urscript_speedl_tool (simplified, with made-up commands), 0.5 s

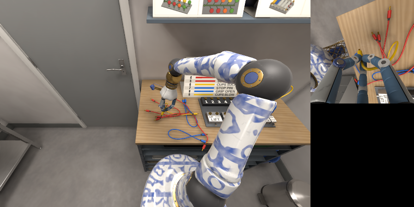R 51 563 435, -17 97 -17, 69 24 68, 3, tips 0 -9 147, 7 4 146, -8 8 148. Base. Head 0 50. Camera 734, 0 77 64, 100 0 0

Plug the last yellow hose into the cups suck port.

speedl(in_tool([0.088, 0.031, -0.090, 0.02, 0.21, 0.85]), a=5)
rq_move(255)
set_thumb([0.000, 0.000, 0.000])
set_index([0.000, 0.000, 0.000])
set_middle([0.000, 0.000, 0.000])
set_base([0.000, 0.000, 0.000])
set_head([0.00, 0.00])
